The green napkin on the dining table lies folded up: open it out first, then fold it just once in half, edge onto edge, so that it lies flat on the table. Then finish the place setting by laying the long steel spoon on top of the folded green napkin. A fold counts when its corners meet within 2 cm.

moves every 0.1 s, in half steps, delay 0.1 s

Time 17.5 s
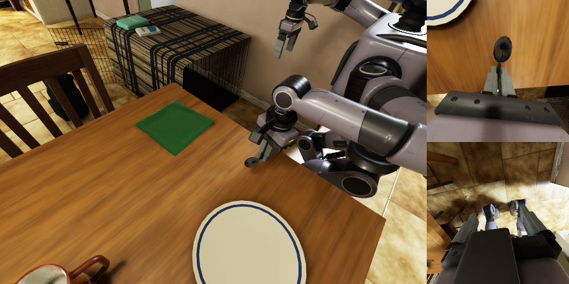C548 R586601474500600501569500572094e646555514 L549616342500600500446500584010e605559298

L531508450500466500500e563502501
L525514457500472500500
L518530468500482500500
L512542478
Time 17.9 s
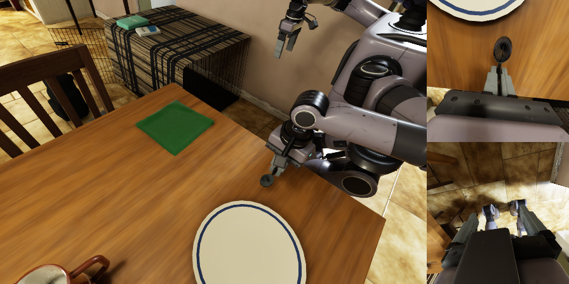C548 R586601474499600501569500572094e646555515 L555618332501600501428500570010e618559299

L506540490
L501530498
L501518502
hold
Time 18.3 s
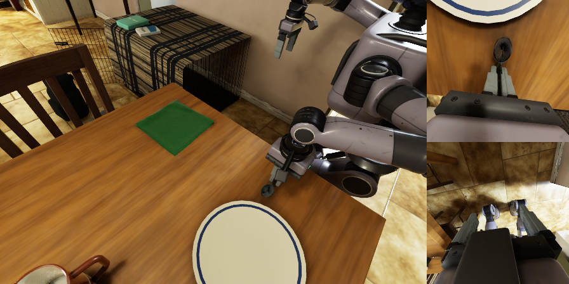C548 R586601474499600501569500572094e646555515 L556626330500600501427500569010e621560299

L500500500
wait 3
L500502500
L500506500
L500510500
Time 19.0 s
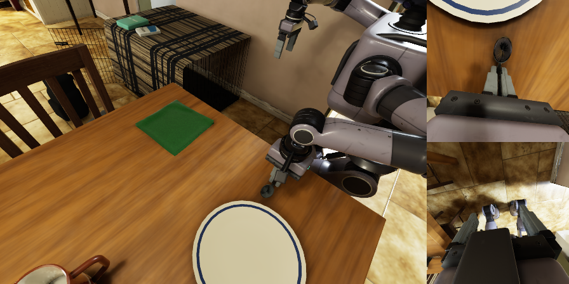C548 R586601474499600501569500572094e646555515 L556627330500600501427500569010e620560299

L500512500
L500512500
L500512500
L500512500
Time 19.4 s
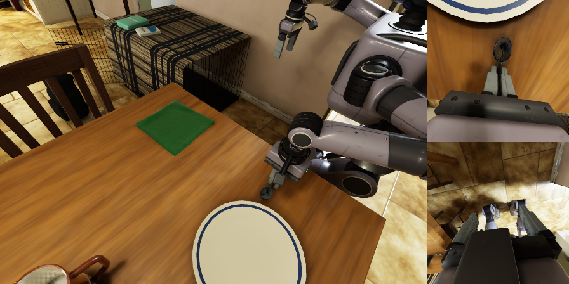C548 R586601474499600501569500572094e646555515 L556629330501600501427500569010e620560299

L500500500
hold
hold
hold
hold
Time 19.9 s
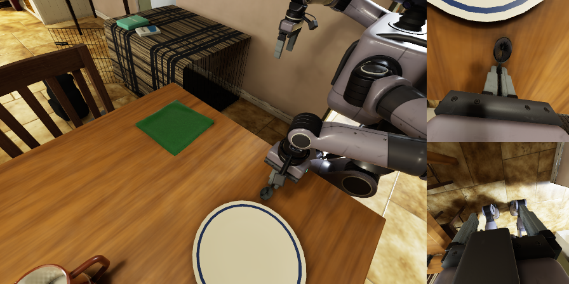C548 R586601474499600501569500572094e646555515 L556629330500600501427500569010e620560299

hold
hold
L500498500
L500498500500500500520
L500498500
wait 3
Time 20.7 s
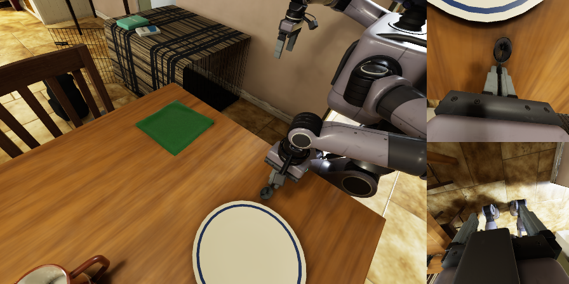C548 R586601474499600501569500572094e646555515 L556629330500600501427500569014e620560299

hold
hold
hold
L500480500
L498460501498500501540
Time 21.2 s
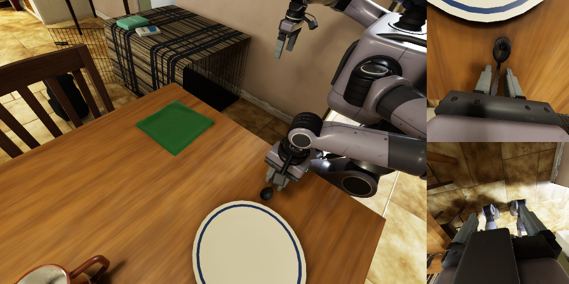C548 R586601474499600501569500572094e646555515 L556629330501600501427500569030e620560299

L488446508498500501540
L472444518500502500540
L447460532499504502540e433496498
L425480544497504503540e404504498
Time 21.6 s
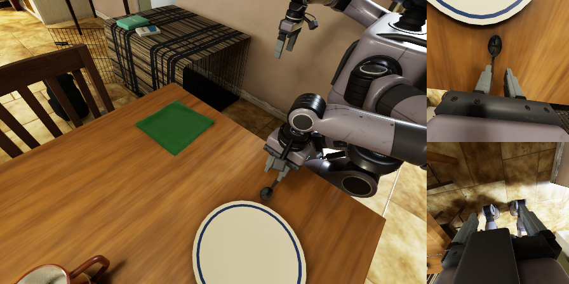C548 R586601474499600501569500572094e646555515 L552618333500600500428500569030e618557299

L413494552497504503540e389508504
L413500552497506503521e391508512
L415500551495506505500e396510521
L415500551495506505500e403516525
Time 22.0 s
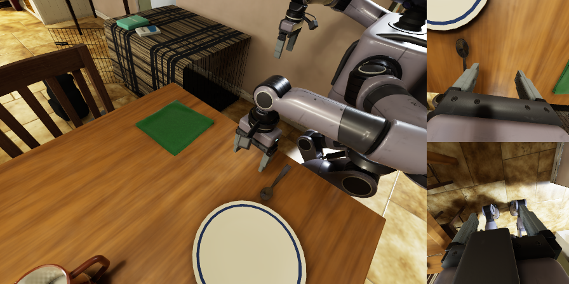C548 R586600474499600501569500573094e646555515 L534616343498600497431500572080e596559300

L413500552497504505500e403524534
L412500550497504505500e406528541
L412500550495506505500
L415498551495506505500
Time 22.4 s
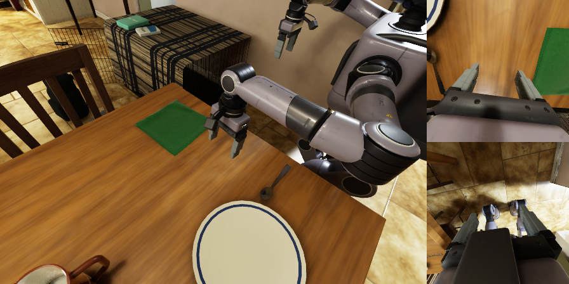C548 R586601474499600501569500572094e646555515 L516616354495600495433500574080e575563307

L415500551495506505500
L414500549497506505500
L414500549497506505500
L412498550496504507500
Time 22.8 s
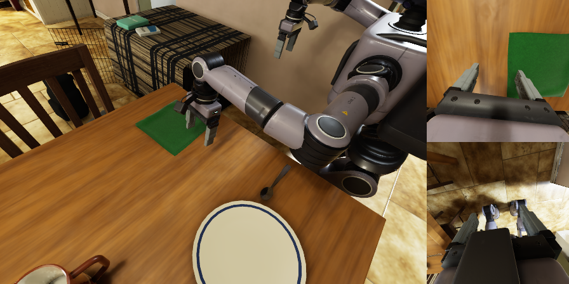C548 R586601474499600501569500572094e646555515 L498616365492599492437501577080e558570319

L413498552496504507500
L416502549495506505500
L427516542495506505500
L442528531e471504560
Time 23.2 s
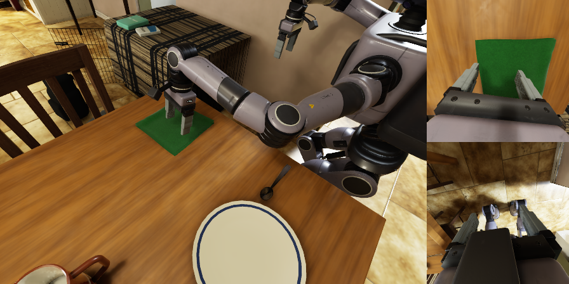C548 R586601474499600501569500572094e646555515 L481617376488599490439501579080e545577337

L467534516e489504528
L487528504
L497518497
L499506498
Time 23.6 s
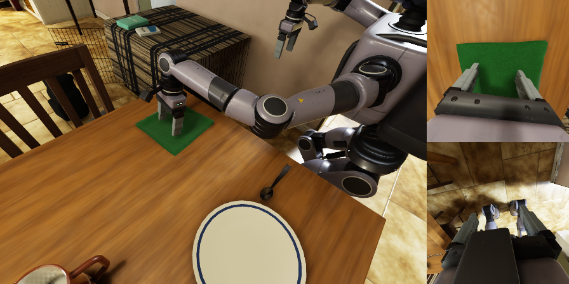C548 R586601474499600501569500572094e646555515 L475623379487599489440501580080e541579345

hold
hold
hold
L500504500
L500510500
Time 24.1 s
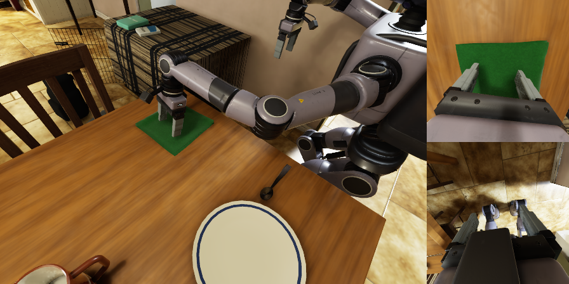C548 R586601474499600501569500572094e646555515 L475624379486598489440500580080e542579344

L500512500
L499512498
L500512500
L500512500
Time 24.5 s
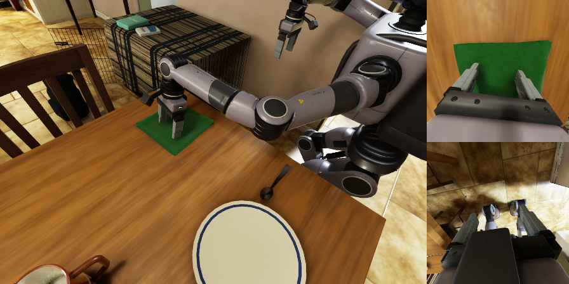C548 R586601474499600501569500572094e646555515 L475626379487599489440500580080e542580344

L500512500
L500512500
L500512500
L498510501
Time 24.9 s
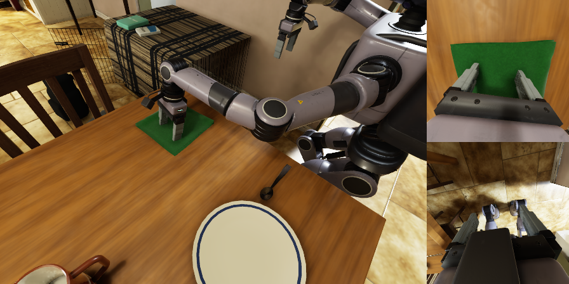C548 R586601474499600501569500572094e646555515 L475629379487599489440500580080e542580344

L500500500
L500500500
hold
hold
hold
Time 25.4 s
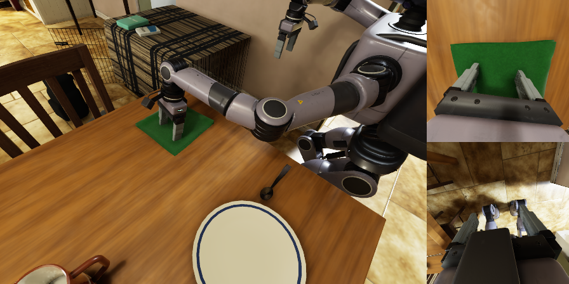C548 R586601474499600501569500572094e646555515 L475629379487599489440501580080e542581344

hold
hold
L498502501
hold
L500502500
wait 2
L499502496
L501502481500502500500
L501504460
L504504441501502502500
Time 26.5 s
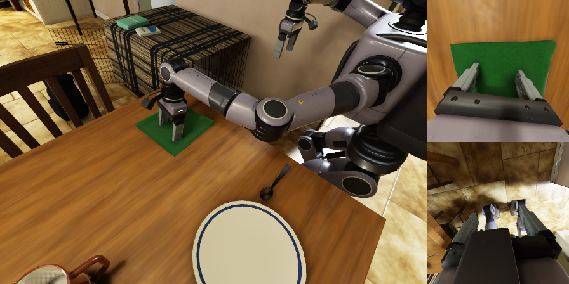C548 R586601474499600501569500572094e646555515 L475629378487599489440501580080e542580343

L504504426
L504504420500504500500
L504504420
L504504420
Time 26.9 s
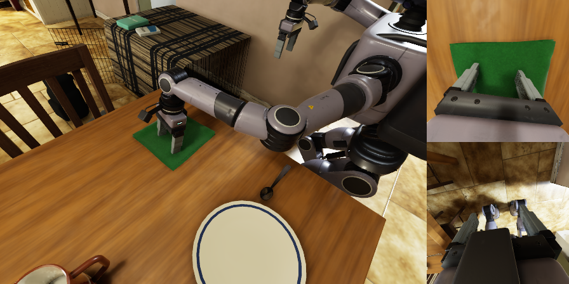C548 R586601474499600501569500572094e646555515 L475629364486598490442500581080e547578334

L504504420500502500500
L506504419500504500500
L506504419
L504504420501502502500
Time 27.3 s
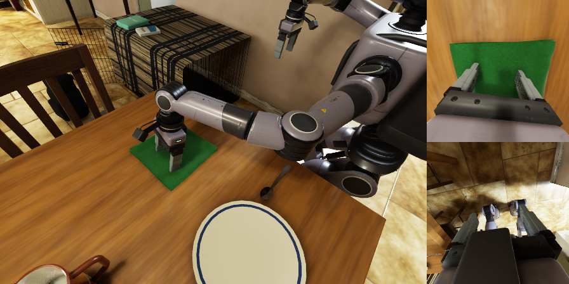C548 R586601474499600501569500572094e646555515 L477629347486599490443500582080e552575326

L504504420499502502500
L504504418498504501500
L504504418
L504504420
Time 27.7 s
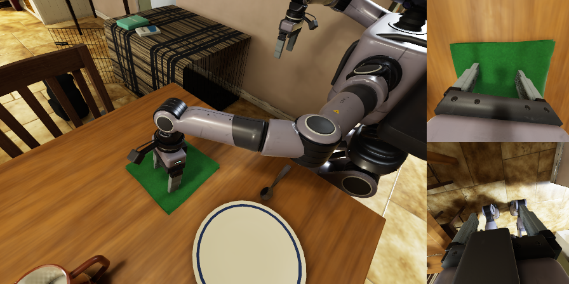C548 R586601474499600501569500572094e646555515 L478629331485598490445500583080e556572321

L505504422501502502500
L504504434
L503504451500502500500
L501504475
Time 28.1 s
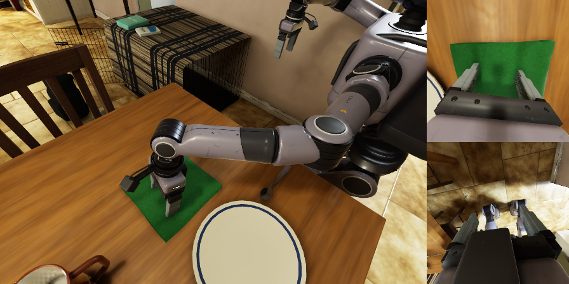C548 R586601474499600501569500572094e646555515 L479629315485598490446500584080e559570318

hold
hold
hold
L503488495
L508476492499500502490
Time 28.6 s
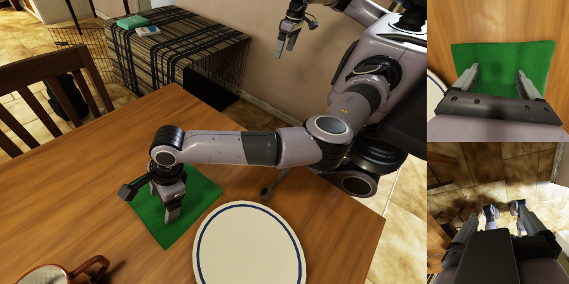C548 R586601474499600501569500572094e646555515 L479629312485598491446500584080e559570318

L513476486494492508460
L515488481489482513460
L520498476487478514460
L523500473488478516473
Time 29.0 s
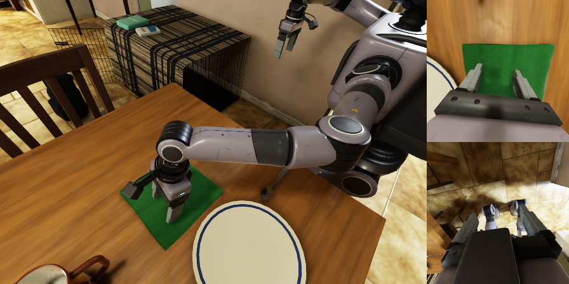C548 R586601474500600501569500572094e646555515 L481625309481597485441501581051e564566314

L525500470486476516500
L525500472488476516500
L521500478489482512500
L516500483492488508500
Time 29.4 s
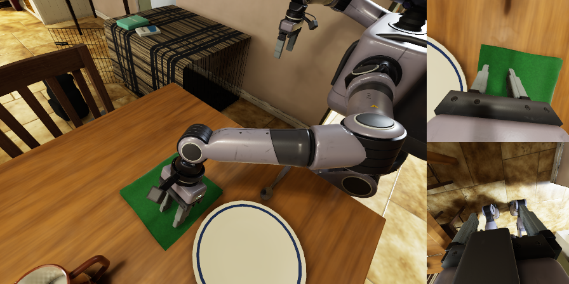C548 R586601474500600501569500572094e646555515 L486625303473592472428500569036e572560309

L508500492
L503502497499498502500
hold
hold
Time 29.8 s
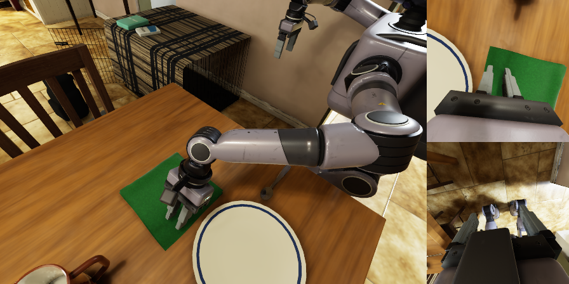C548 R586601474499600501569500572094e646555515 L488625301471590467424500565024e574558308

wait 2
L499500498
L498502494499498498500
L498502492
L498504492
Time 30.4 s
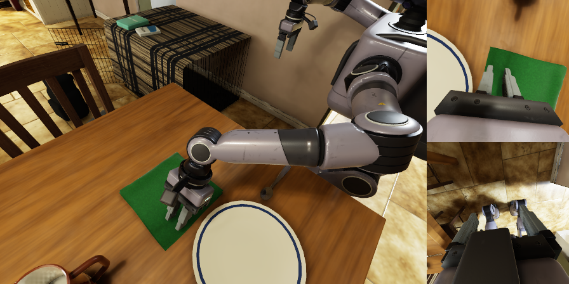C548 R586601474499600501569500572094e646555515 L488625300471590466424500565024e574558309

L498506494
L499508498
L500510500
L500512500
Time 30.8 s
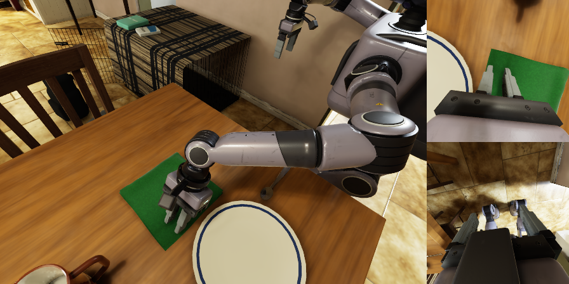C548 R586601474499600501569500572094e646555515 L488627299472590466424500565024e573559309

L500514500
L500512500
L500500500
hold
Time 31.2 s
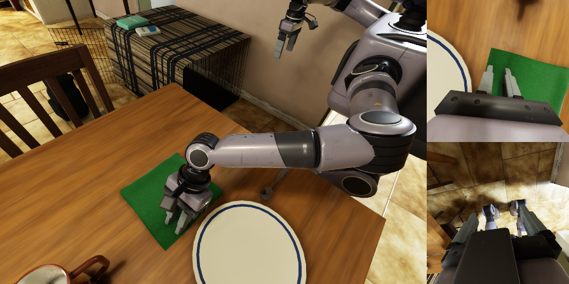C548 R586601474499600501569500572094e646555515 L488628299472590466424500564024e573559309

hold
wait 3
L500504500
L500506500502500499490
L500506500502500499490
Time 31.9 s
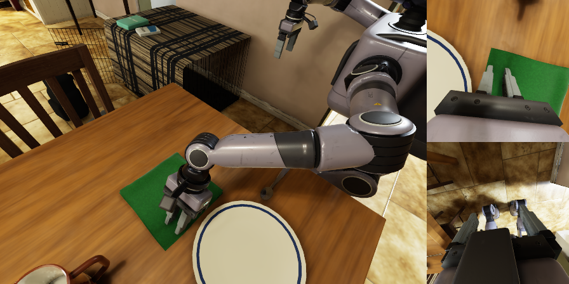C548 R586601474499600501569500572094e646555515 L488628299472590466424500565024e573559309

L500506500500500500490
hold
L500506500500500500493
L498506501502500499493
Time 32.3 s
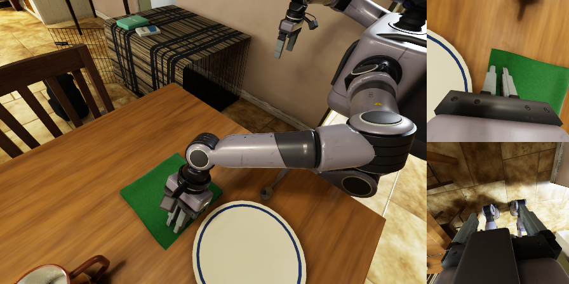C548 R586601474499600501569500572094e646555515 L488628299472590466424500564003e573559309

L499506502502500499495
hold
hold
hold
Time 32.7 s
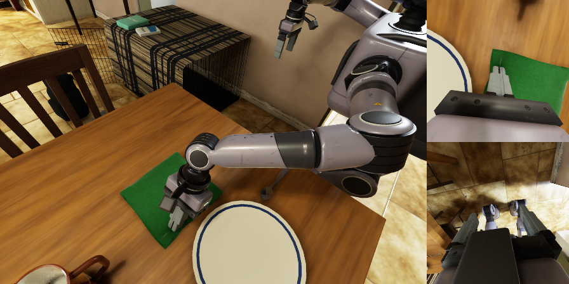C548 R586601474499600501569500572094e646555515 L488628299472590467423500564002e573559309

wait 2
L487472512499504502500
L474436526497508503500
L469414530495508505500
L471420529497508505500
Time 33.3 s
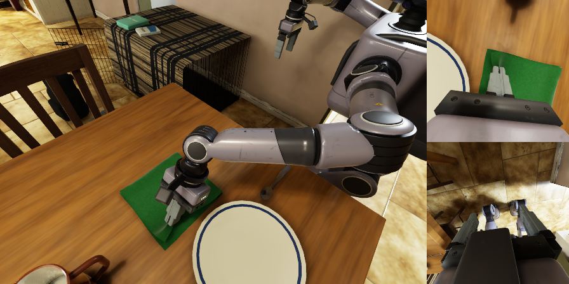C548 R586601474500600501569500572094e646555515 L485622302470589466425500567002e572558309

L482452516
L493482506
hold
hold
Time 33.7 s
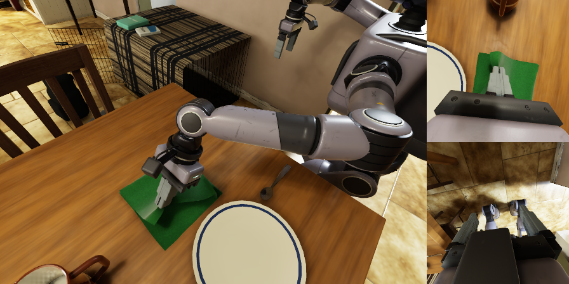C548 R586601474499600501569500572094e646555514 L481611305467588467428499569002e571559310

hold
L487484512497504503500
L472466527495510505500
L460450541496514507500
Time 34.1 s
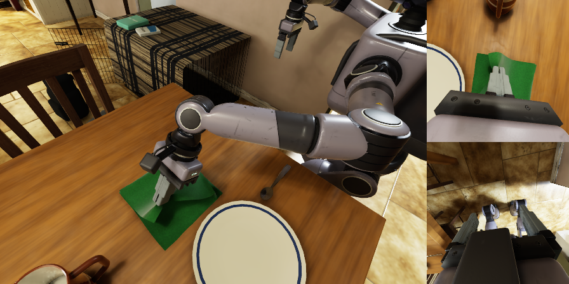C548 R586601474499600501569500572094e646555515 L479609307465587466429499571002e570559310

L449442548494514510500
L442444554493516512500
L438452559493518512500
L433464563491520513500
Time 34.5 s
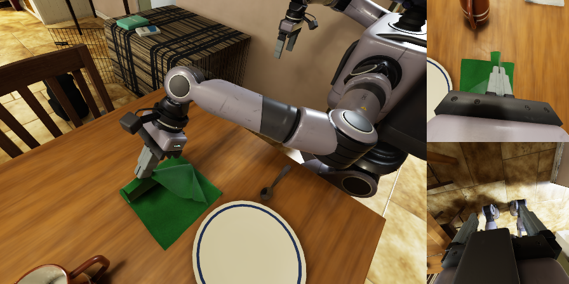C548 R586601474499600501569500572094e646555515 L469597318455583467438497578002e563564315

L429476566491520513500
L427488566491520513500e448544558
L428498568492520515500e455530561
L428510568492520515500e466524555
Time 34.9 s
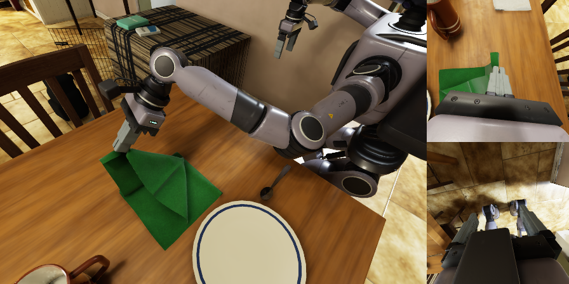C548 R586601474499600501569500572094e646555514 L454593331444577470450497587002e552575326

L431528565491520513500
L434540562491520513500
L440548559493518512500
L444558553495516512500
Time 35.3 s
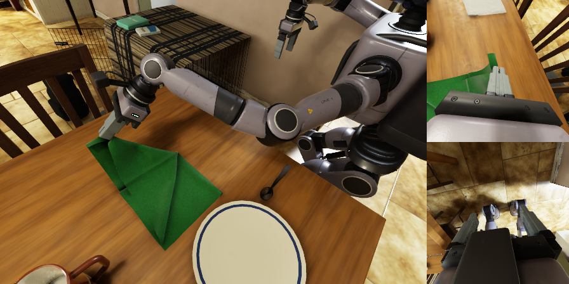C548 R586601474499600501569500572094e646555515 L440599345433570475463498593002e544580338

L451562547494514510500
L460562536494512508500
L469560530495510505500
L475560524497508505500
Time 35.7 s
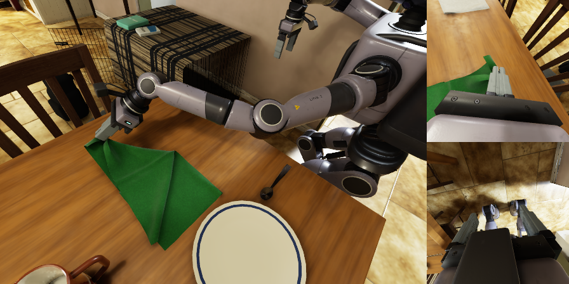C548 R586601474499600501569500572094e646555515 L431611354427565479472500596002e541584348

L477558523499506504500
L482548516499506504500
L487532512
L493516506
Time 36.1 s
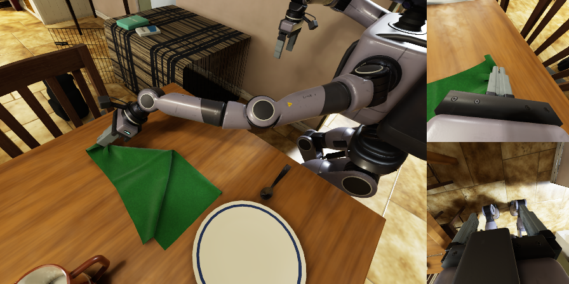C548 R586601474499600501569500572094e646555515 L426623358424563482477500597002e539587356

hold
L500500500
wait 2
L500500500500500500540
L500500500500500500540
L500500500500500500540
